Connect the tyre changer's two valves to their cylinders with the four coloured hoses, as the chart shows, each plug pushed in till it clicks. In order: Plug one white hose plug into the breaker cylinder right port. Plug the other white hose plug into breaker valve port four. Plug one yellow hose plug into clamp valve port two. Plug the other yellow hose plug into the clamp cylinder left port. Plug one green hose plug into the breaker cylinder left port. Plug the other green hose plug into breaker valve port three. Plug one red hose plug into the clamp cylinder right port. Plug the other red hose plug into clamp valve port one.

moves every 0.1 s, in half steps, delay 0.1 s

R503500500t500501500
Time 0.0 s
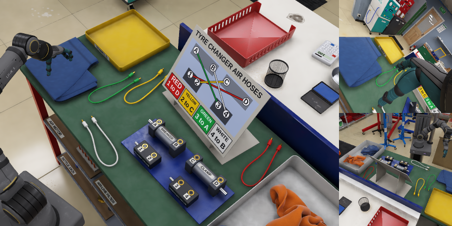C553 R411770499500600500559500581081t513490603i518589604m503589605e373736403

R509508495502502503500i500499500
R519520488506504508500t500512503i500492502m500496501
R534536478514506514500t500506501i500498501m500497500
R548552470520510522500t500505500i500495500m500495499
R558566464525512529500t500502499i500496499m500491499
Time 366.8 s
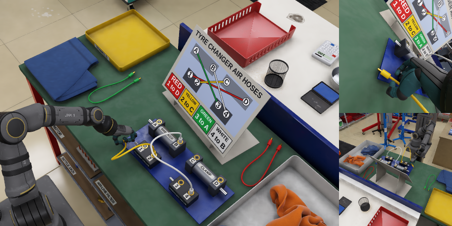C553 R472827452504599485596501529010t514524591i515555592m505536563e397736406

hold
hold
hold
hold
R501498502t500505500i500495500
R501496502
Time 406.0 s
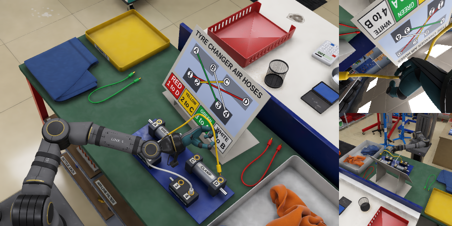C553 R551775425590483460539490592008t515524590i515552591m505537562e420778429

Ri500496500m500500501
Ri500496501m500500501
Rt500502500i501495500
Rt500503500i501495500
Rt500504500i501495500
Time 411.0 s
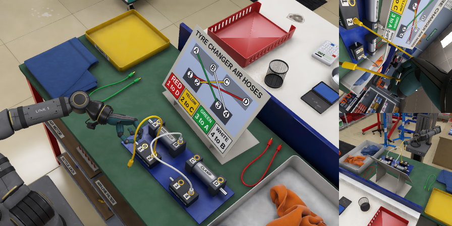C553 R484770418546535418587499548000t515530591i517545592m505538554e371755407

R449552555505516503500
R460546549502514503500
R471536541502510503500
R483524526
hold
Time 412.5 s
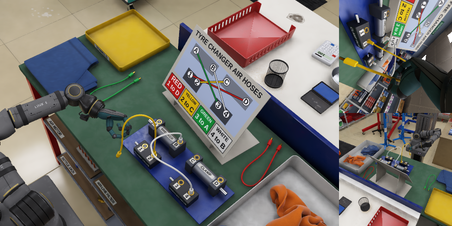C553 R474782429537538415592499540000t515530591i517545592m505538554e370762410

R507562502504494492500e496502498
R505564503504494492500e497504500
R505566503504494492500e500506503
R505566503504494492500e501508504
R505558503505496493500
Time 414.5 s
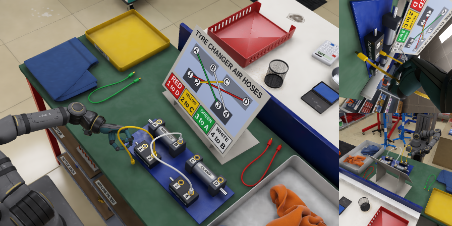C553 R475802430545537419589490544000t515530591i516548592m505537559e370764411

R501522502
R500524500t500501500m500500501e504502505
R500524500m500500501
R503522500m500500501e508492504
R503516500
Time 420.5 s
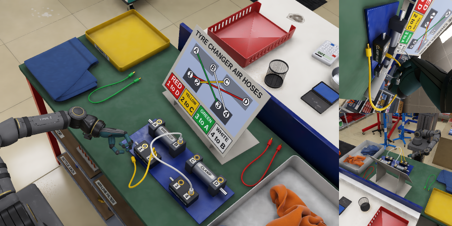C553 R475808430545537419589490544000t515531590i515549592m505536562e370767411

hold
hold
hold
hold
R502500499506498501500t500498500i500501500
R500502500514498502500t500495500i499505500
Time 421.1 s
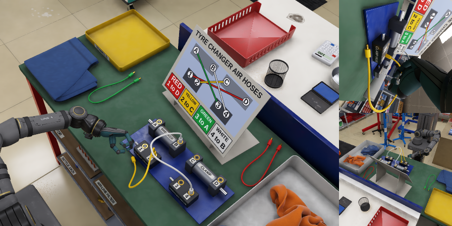C553 R475808431545537419589490544000t515531590i515549592m505536562e371768411

R500504500525496503500t500495500
R500506497537494504500
R500508497542492505500
R500512497545492505500
R500514497545492505500
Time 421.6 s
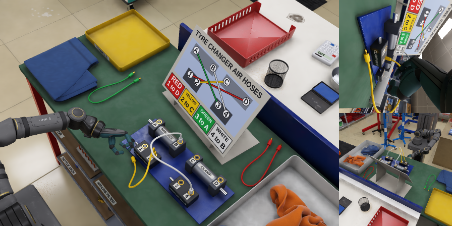C553 R475809431546551427588484545007t515526590i515553592m505536562e369765409

R502514496545492505500
R502514496545492505500
R501516494545492505500
R502516496545492505500
R503518498545492505500
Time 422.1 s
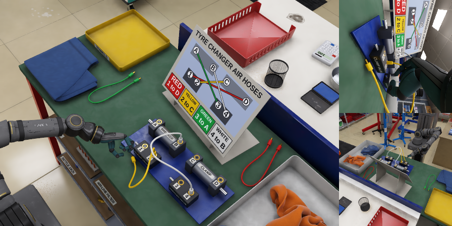C553 R475813431548571448586473543007t515526590i515554592m505536562e366760405

R503520498545492505500
R505520496545492505500
R505522493545490505500
R508522494545490505500
R512526493545492505500
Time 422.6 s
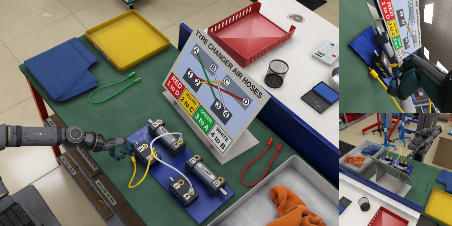C553 R476817432547584474585464538007t515526590i515554592m505536562e364758403

R517526492545492505500
R521528491545492505500
R525528490542492505500
R524526491537492504500
R521522494531494504500
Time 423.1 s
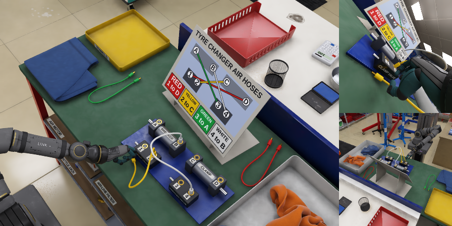C553 R479823432545589505584456531007t515526590i515554592m505536562e370755405

hold
R508506497511498501500
hold
hold
hold
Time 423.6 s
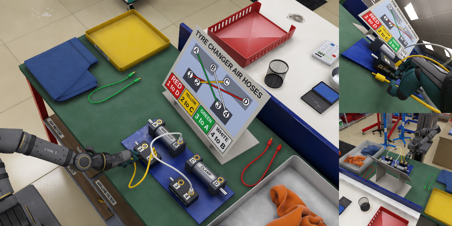C553 R481825431544589516584453527007t515526590i515554592m505536562e373754406

hold
R503502500501500502500
R506508501503498500500
R507512499504498502500
R507514499505498503500
R507512499507496502500
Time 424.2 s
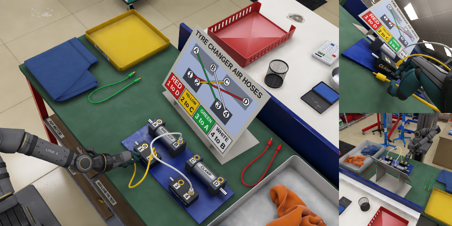C553 R481826431543588518584453527007t515526590i515554592m505536562e374754407

R507512499507496502500
R508512501
R508514501504498502500
R510514503
R510514503504498502500
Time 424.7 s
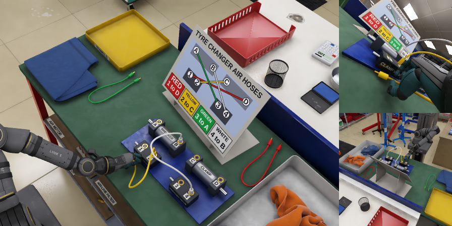C553 R482829432542588522584454527007t515526590i515554592m505536562e378754408

R510514503
R510514503
R507512502
hold
R502500499
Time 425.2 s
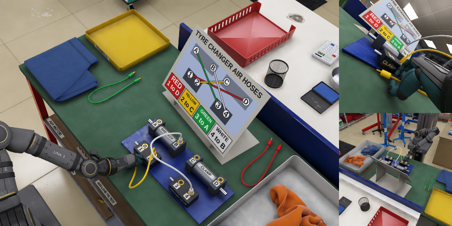C553 R484831432541588524584454527007t515526590i515553592m505536562e380756410

hold
Rt500499500
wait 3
Rt500501501i501497500
Rt500504501i501495500
Ri501495500
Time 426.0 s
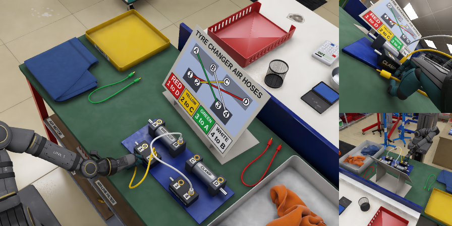C553 R483831432541588523584454527005t515526590i515552592m505536562e380756410

Rt500504500i500495500
Ri500495500
Rt500503499i501495499
Rt500504499i501494499
Rt500505499
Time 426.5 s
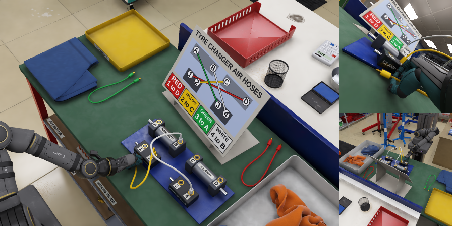C553 R484831432541588523584454527000t515530591i516546593m505536562e380756410

Rt500502498i500497498
Rt500506496i501494496m500500498
Rm500500497
Rt500506497
Rm500500497
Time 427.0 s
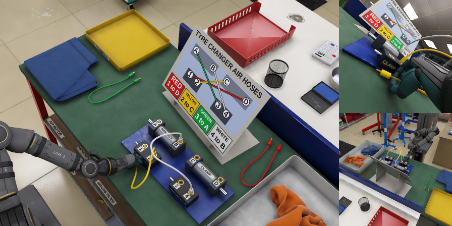C553 R484831432541588523584454527000t515530591i516545592m506536560e380756410

hold
Rm500500497
hold
Rm500500498
Rm500501498
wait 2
Rt500504498i501497498m500500501
Rt500501499i500501499m500499504
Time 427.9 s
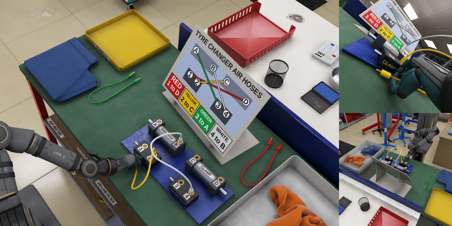C553 R484831432541588523584454527000t515530591i516545592m506537555e380756410

Rt499499499i499505499m500499507
hold
Rt499498500i499504500m500500504
Rt500499500i500502500
R500496500
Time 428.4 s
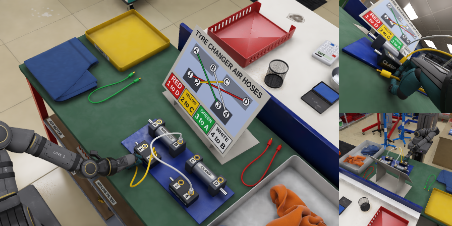C553 R484831432541588523584454527002t514529590i515550591m506536562e380756410

R496494501
Ri500499500
R497496500
hold
hold
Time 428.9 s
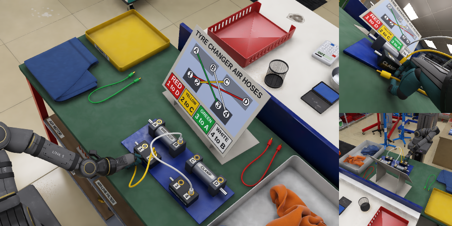C553 R483831433541588524584454527003t515528590i515550591m506536562e379755410

hold
hold
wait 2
Rt500503500i500496500
R502498499t500504500
Rt500504500i501495500
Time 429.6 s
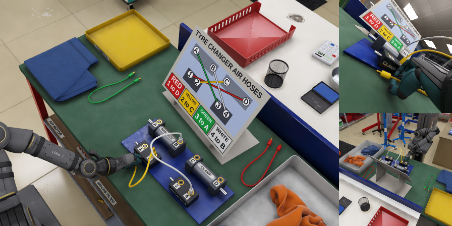C553 R483831433541588523584454527000t515530590i515548592m506536562e379755410

Rt500503500i501495500
Rt500504500
Ri501494499
Rt500503498i500497498
Rt500505496i500494496m500500498
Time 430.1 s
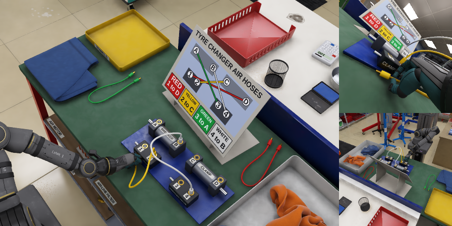C553 R483830433541588523584454527000t515531592i516546593m506536562e379755409

Rt500506496i501494496m500500497
hold
Rm500500497
Rm500500497
hold
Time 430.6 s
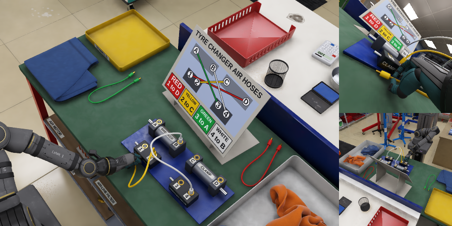C553 R483830433541588523584454527000t515531591i516545593m506536559e379755409

Rm500500497
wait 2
Rm500501499
R499496498
R493484495m500501499
R487468493497500500500
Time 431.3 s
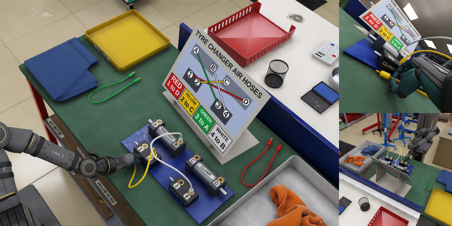C553 R483830432541588523584454527000t515531591i516545593m506537555e379755409

R479452493489502499500
R476446499478504497500
R475448504466506496500
R476454509459508497500
R477460513456508496500
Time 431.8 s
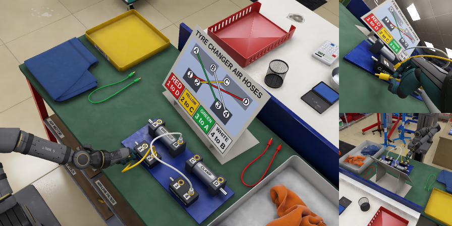C553 R478822432542590512584456531000t515531591i516545593m506538554e373750403

R478466515453510496500
R480468516453508496500
R481470518452508494500
R482470516453508496500
R482470516455508495500
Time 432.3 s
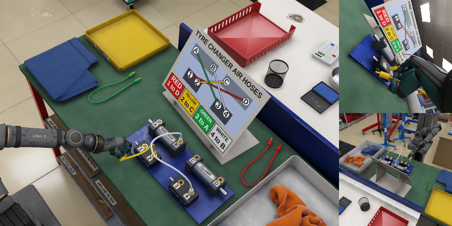C553 R474815434545588482585464539000t515531591i516545593m506538554e366752400

R484468515453508496500
R484464515453506496500
R487460516452506497500
R487454516453504499500
R488450517453504499500
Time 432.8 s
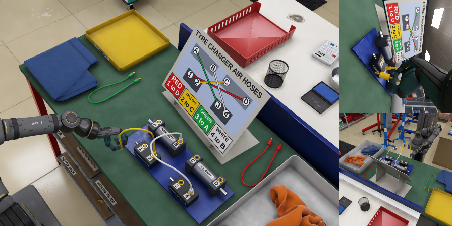C553 R471808436546576454586475544000t515531591i516545593m506538554e365754401

R488448517453502499500
R488446517453502499500
R490446516453502499500
R493444513453502499500
R496442508455502498500
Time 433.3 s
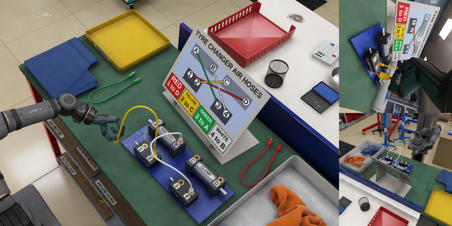C553 R468796439545556430587491549000t515531591i516545593m506538554e369754404

R500434500460502498500
R507428487465500497500
R519424470475498497500
R531426452483498495500
R540430438489498496500
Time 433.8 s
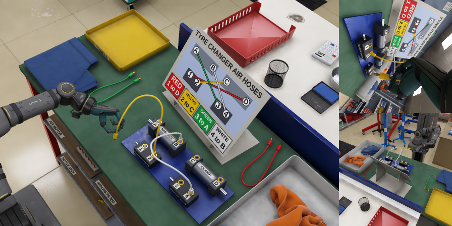C553 R469784437546539420587500550000t515531591i516545593m506538554e371753404

R542436434492496496500
R538448439e500466472
R530462451496498498500
R519476470
R512488483499500498500
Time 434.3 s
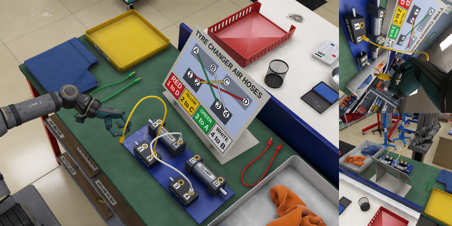C553 R476772425548535420586501552000t515531591i516545593m506538554e371746399

hold
hold
hold
R510498487500498500500
R519496475501496502500
R535494457501492502500
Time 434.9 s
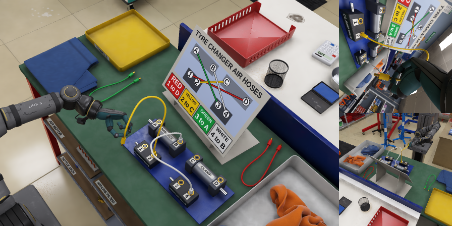C553 R477772424549534420586500552000t515531591i516545593m506538554e371745398

R548494444504490502500
R560494437504488502500
R567496437504486502500
R574496442504484502500
R577498446507482502500
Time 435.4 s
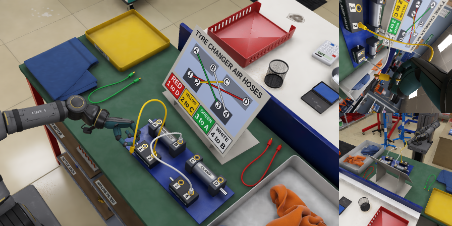C553 R487771414554536424581500558000t515531591i516545593m506538554e373741395

R582500456507480502500
R585502463508480504500
R589504473510478503500
R590506482510476503500
R589506496508472501500
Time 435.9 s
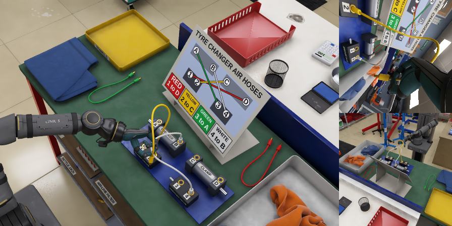C553 R503771406562541433573499568000t515531591i516545593m506538554e383736394

R587506507508468501500
R585508517507464502500
R584510526506462501500
R581510535506460501500
R578510543504460499500
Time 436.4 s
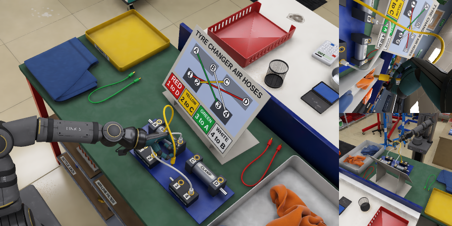C553 R518773408573544448559497580000t515531591i516545593m506538554e395732393

R572510550504460499500
R568510554507460499500
R564510562507462499500e583504483
R560508567508466501500e577516495
R557508572507470502500e571530513
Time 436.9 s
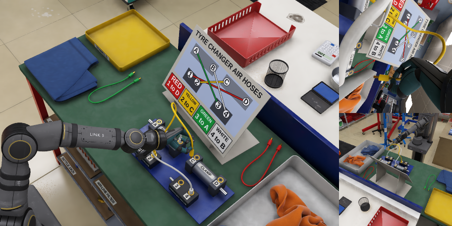C553 R534775420584545471535494593000t515531591i516545593m506538554e415732390

R554512572505474503500e565542525
R548520567508474504500e557550534
R537532557509476505500e547554540
R522552541514480504500e530558548
R507570525515486503500e512560554
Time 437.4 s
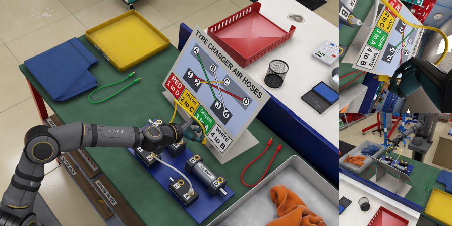C553 R543779433587548488519489598000t515531591i516545593m506538554e425740396

R495582509517494502500
R488582497516500500500
R487572490513504500500
R487556487510506500500
R491536489
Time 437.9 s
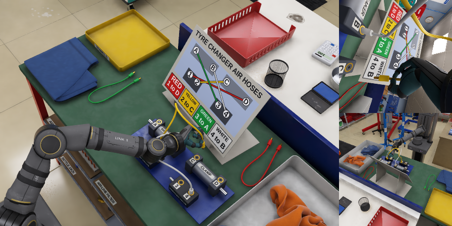C553 R542793435586550496516481597000t515531591i516545593m506538554e425748403

hold
hold
R499502498501500502500
hold
hold
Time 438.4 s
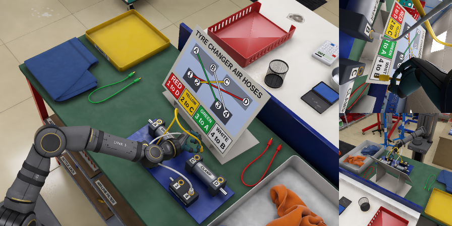C553 R541797434586550496518478596000t515531591i516545593m506538554e424750405

hold
R499502498502502503500
R499506498503502508500
R496510498506502513500
R495514497506504518500e505494493
R495520497506504521500
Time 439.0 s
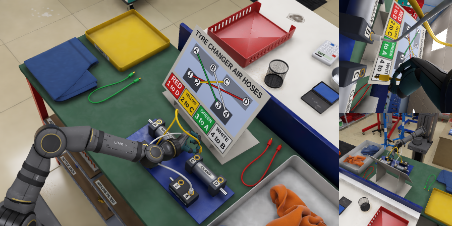C553 R540799434583555496520477595000t515531591i516545593m506538554e425749404

R498522497506504521500e507506499
R499522496505502516500
R500520497504502512500
Re502510506
hold
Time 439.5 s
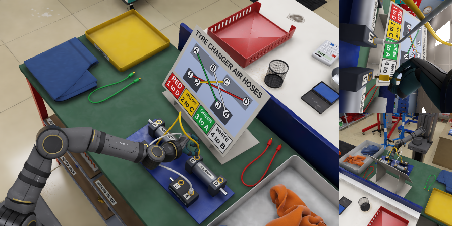C553 R540803433577563496524476594000t515531591i516545593m506538554e426750404

hold
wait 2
R500500497
R500502497498500501500
R502504496498498504500e501506504
R502506496
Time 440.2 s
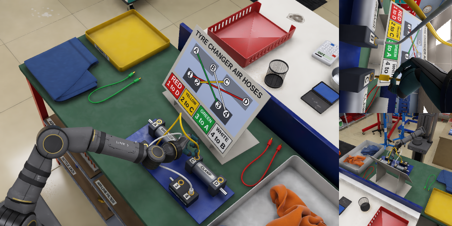C553 R540804433577564496525476594000t515531591i516545593m506538554e426751404

R502506496498498504500e500514510
R500506497
R500506497
R500506500
R500506500
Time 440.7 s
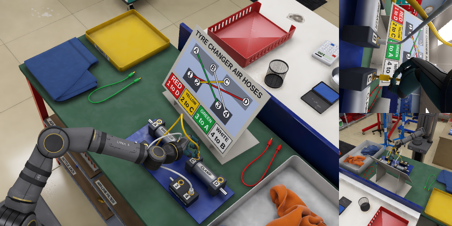C553 R540805433575566496524478594000t515531591i516545593m506538554e426753406

hold
R502506499
R502506499
R502508499
hold
